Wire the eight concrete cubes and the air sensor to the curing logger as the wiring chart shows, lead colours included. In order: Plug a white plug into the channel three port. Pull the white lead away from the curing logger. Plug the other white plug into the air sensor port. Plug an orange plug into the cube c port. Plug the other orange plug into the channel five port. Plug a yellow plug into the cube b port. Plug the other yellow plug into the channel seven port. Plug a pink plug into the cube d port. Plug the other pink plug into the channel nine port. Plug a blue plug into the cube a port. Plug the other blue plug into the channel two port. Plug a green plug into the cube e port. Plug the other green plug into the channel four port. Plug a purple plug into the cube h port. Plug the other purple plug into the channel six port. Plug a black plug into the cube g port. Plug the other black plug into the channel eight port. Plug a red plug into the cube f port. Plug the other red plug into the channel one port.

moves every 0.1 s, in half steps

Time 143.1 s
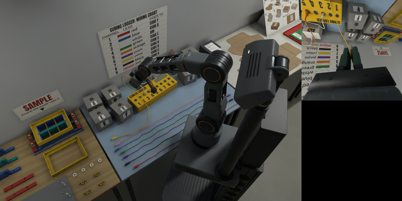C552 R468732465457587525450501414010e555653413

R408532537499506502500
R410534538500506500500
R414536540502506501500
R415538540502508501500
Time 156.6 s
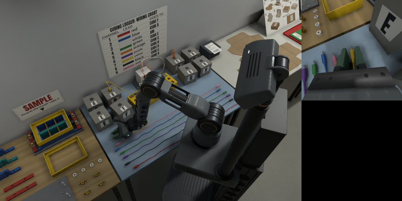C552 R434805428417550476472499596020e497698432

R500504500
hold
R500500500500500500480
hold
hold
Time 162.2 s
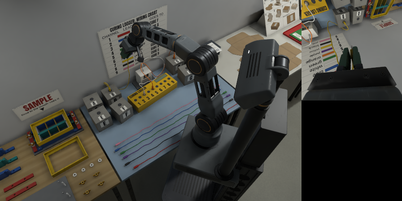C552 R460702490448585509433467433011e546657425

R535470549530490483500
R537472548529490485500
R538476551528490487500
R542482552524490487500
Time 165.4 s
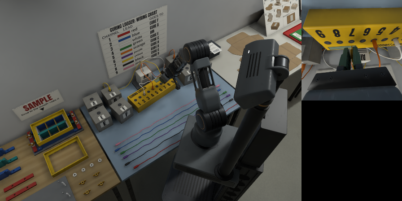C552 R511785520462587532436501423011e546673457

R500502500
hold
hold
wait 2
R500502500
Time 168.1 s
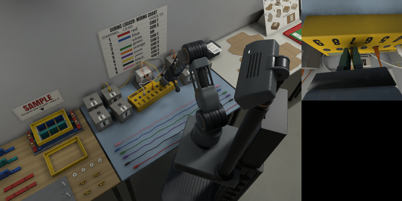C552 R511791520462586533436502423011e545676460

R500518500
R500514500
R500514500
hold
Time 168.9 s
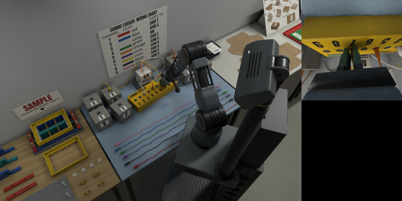C552 R511792520462586533436501423011e545677460

R501496498
R501494498
R500492500
hold
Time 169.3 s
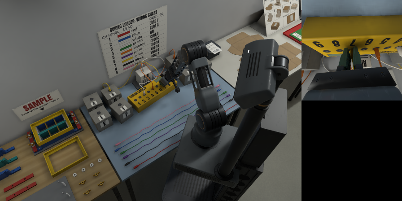C552 R511792520463587532436502423011e545677460

R498492499
hold
hold
R500496500
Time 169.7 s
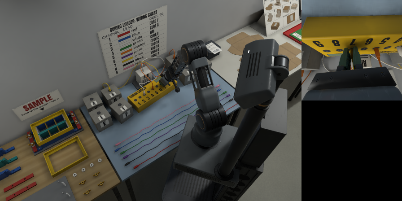C552 R511791520464587533436502424011e544676460

hold
R500502500
R498506499
R498510499
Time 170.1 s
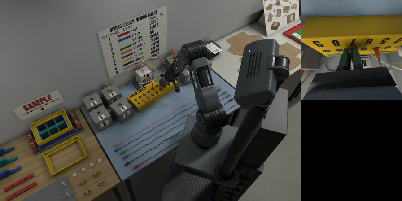C552 R511791520463587533436502423011e545677460

R498514499
hold
R501514498
hold
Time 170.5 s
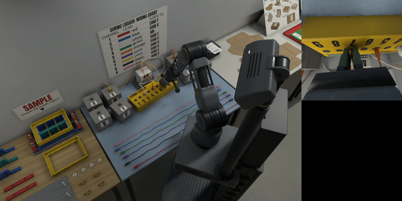C552 R511792520462586534436502423011e545677461

hold
R501510498
R501506498
R501504498
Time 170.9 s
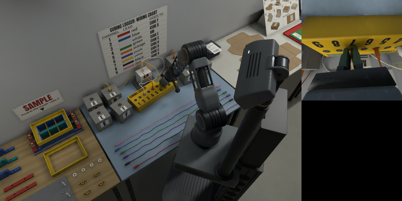C552 R511792520462586533436501423011e545677460

R501500498
R501498498
R501496498
hold
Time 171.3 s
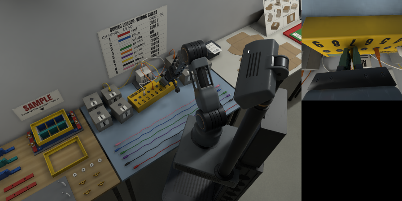C552 R511792520463587533436502423011e545677460

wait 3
R499498497500500500514
R499498497500500500508
hold
hold
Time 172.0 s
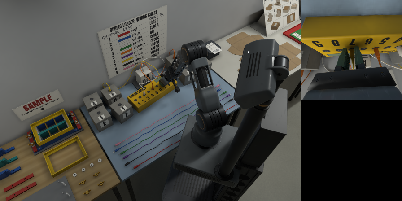C552 R510791520463587533436502423019e544677460

hold
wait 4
R502500501
hold
hold
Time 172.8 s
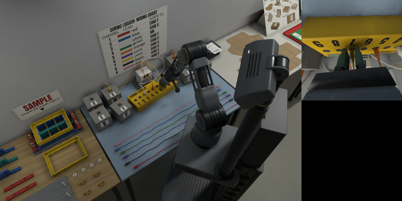C552 R511791520463587533436502423019e545676460

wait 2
R502496501
R503488497
R508478493
R516466485
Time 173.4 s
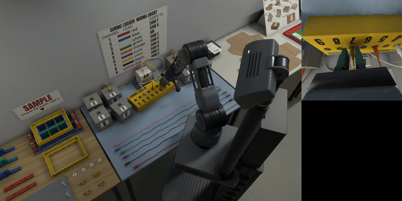C552 R511789519463587533436502423019e545675458

R523458480
R531452470
R536452459497502501500
R529458452494506504500
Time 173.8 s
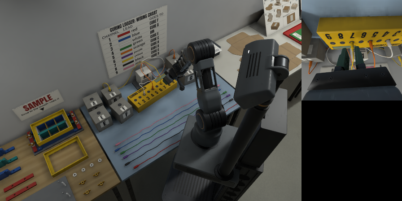C552 R518779513463587533435501424019e551667450

R511468448490508508500
R486484449483510512500
R467496452480514515500
R454504452477518516500
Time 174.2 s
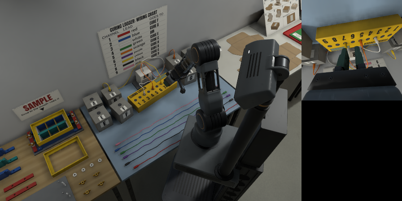C552 R516775502458587527430488430019e552662443

R447506453475520517500
R445506453472518518500
R445506453473518516500
R447506452473520516500
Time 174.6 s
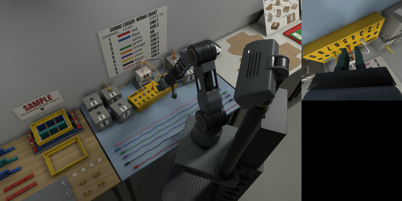C552 R504776492451585517424467444019e548662442

R450506451472520513500
R452504452472518513500
R452504452472518513500
R452504452470518513500
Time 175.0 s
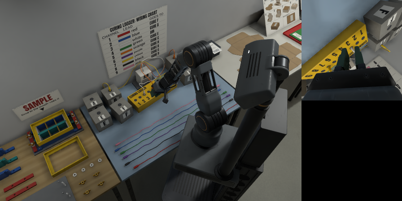C552 R494777482444583507421450464019e544663441

R452502452469518510500
R454502452470518508500
R455504453470518508500
R455506453468518507500
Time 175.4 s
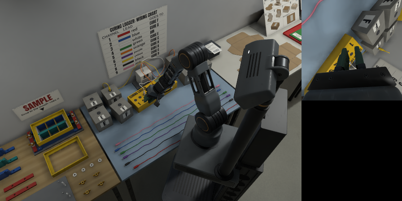C552 R484778472439579497421439488019e539664440

R455504453468516507500
R456504451469516506500
R459504450467518505500
R458504452468518503500
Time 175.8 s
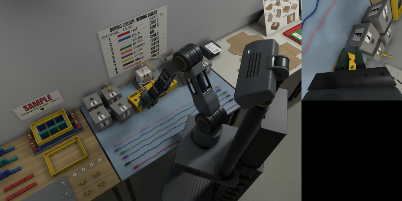C552 R475779462435575487424436513019e534666440

R458504452468516503500
R459504450468516503500
R461504451466516502500
R462506449467516500500
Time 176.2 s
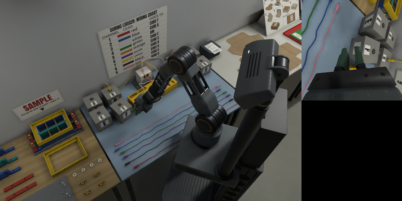C552 R466780452432570478428441537019e528669438

R461506451468514498500
R462504449468514498500
R463504450466514498500
R464506448466514498500
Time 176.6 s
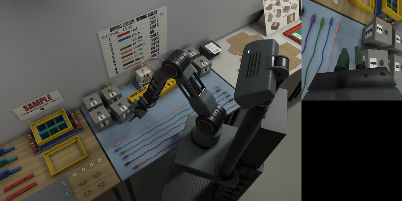C552 R457781441430564469433453557019e521672436

R463506450467514496500
R463508450467514496500
R466508449465514495500
R466510449466512493500
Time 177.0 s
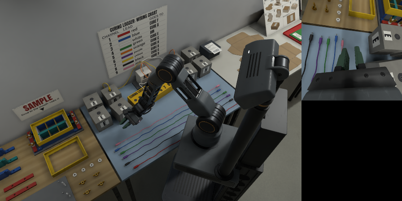C552 R450783430428558462438472573019e515676434

R469510448468512492500
R471514449470512493500
R473520453472510494500
R478530466478506494500
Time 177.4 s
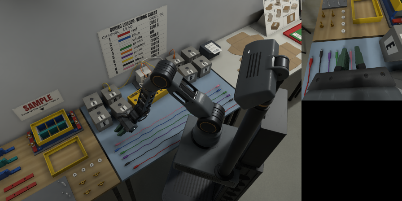C552 R443786420428553455444493582019e508681430

R486540478484504497500
R492548488
R498552495496502500500
R499544497
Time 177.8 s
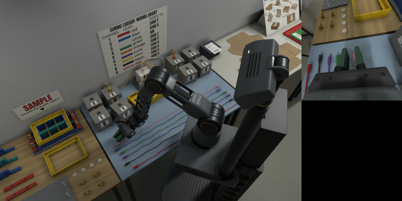C552 R441796416427550453445500584019e501690431

R501534498500500500500
R500520500
R500510500
hold
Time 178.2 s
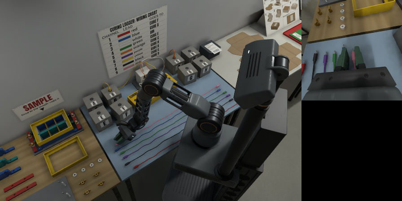C552 R441801416427550453445500584019e499694432

hold
hold
R500502500
R501504503
R501508503
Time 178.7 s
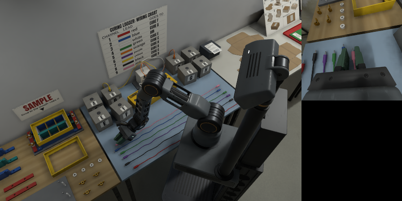C552 R441801416427550453445500584019e499695432

R501512503
R501514503
R499514502
R500512500
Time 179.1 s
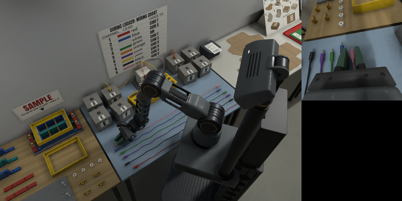C552 R441804417427550453445500584019e498697433

R500510500
R500506500
hold
hold
R500500500500500500481
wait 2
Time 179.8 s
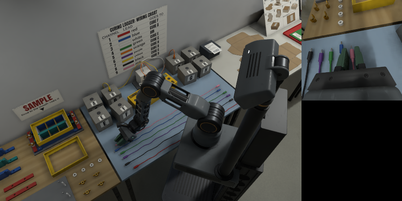C552 R441805417427550453445500584019e497698433

hold
hold
hold
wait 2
R500498500
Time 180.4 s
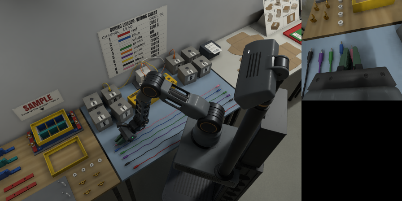C552 R441805417427550453445500584010e497698433

R503494499
R503484497
R504470495
R505456494
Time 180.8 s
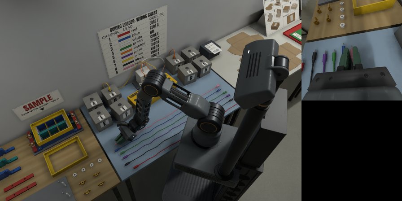C552 R442801416427550453446500584010e499695432

R507444494
R508432502500498500500
R510422511499498502500
R512418526501496503500
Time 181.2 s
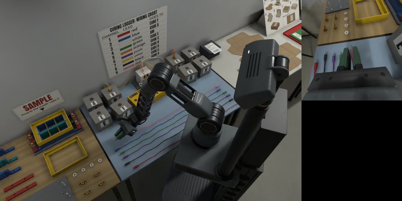C552 R444786417427549452445499583010e506683430

R516416536505494504500
R521422545509494504500
R529428553513492501500
R534434560517492501500
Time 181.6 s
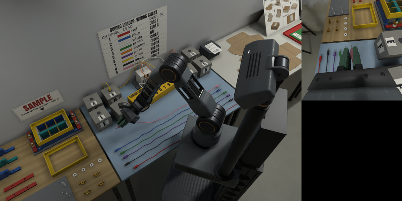C552 R449770427429552452441492580010e519671431

R541442565522492501500
R545450569524492500500
R551454572527492499500
R554462573530492496500
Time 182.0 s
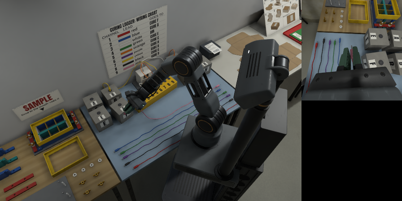C552 R459759442431560459437478574010e533663430

R556468574533492495500
R558474575533492495500
R560478576534492493500
R562482575533492491500
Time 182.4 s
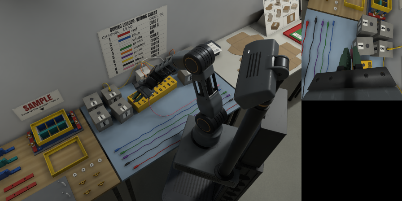C552 R472753457436571471431464563010e544658428

R565482574533492491500
R566484572534494489500
R568484568534494489500
R568486567533492486500
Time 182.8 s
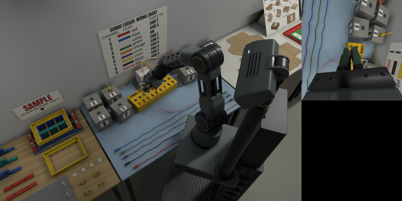C552 R486750472443581486426456550010e551656425

R571486566533492486500
R574484565533494486500
R577484562532494484500
R576482559531494481500
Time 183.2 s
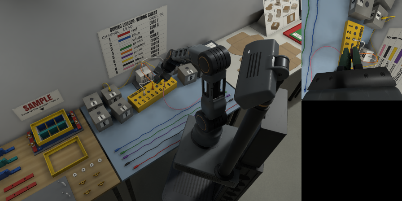C552 R502746485452588502419454536010e556654421

R577482557529492480500
R581482555529492480500
R584480552527494479500
R585478550528494478500
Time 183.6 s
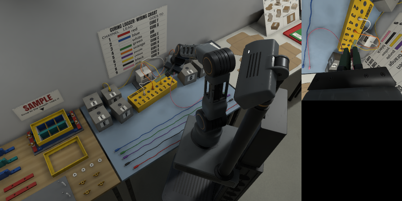C552 R520742496464592518411461523010e560654418

R583476549527492475500
R583476545525492474500
R586474544525494474500
R588472538523494473500
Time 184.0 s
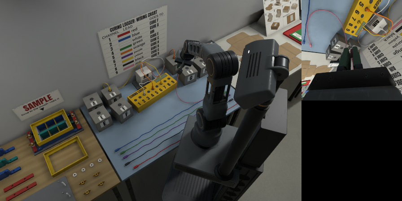C552 R538737505479592534404474512010e562653414

R590470535521492472500
R590472535520492472500
R587474536518494471500
R577478544515494476500
